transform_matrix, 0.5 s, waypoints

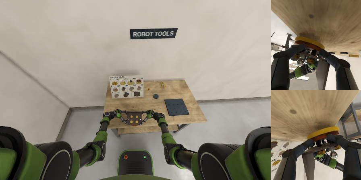R 493 -54 64, -1 82 -58, -100 0 1, 62, tips 0 -17 145, 12 37 143, -12 87 141. L 495 85 63, -5 -81 -58, 100 -3 -4, 60, tips 0 17 145, 12 -34 147, -12 -85 142. Base. Head 0 52. Camera 113 0 1023, 62 0 -79, 0 -100 0
right matrix: -0.011 -1.000 -0.009 0.493 -0.579 -0.001 0.815 -0.054 -0.815 0.014 -0.579 0.064; gripper: 0.062; thumb: 0.000 -0.017 0.145; index: 0.012 0.037 0.143; middle: -0.012 0.087 0.141
left matrix: -0.012 0.999 -0.046 0.495 0.585 -0.030 -0.810 0.085 -0.811 -0.037 -0.584 0.063; gripper: 0.060; thumb: 0.000 0.017 0.145; index: 0.012 -0.034 0.147; middle: -0.012 -0.085 0.142
base: 0.000 0.000 0.000
head: 0.001 0.901

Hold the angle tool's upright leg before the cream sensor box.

right matrix: -0.022 -1.000 -0.005 0.493 -0.582 0.008 0.813 -0.050 -0.813 0.021 -0.582 0.066; gripper: 0.056; thumb: 0.000 -0.017 0.146; index: 0.012 0.027 0.150; middle: -0.012 0.084 0.141
left matrix: -0.025 0.999 -0.038 0.495 0.582 -0.016 -0.813 0.081 -0.813 -0.042 -0.581 0.068; gripper: 0.059; thumb: 0.000 0.017 0.146; middle: -0.012 -0.084 0.141
head: -0.014 0.897
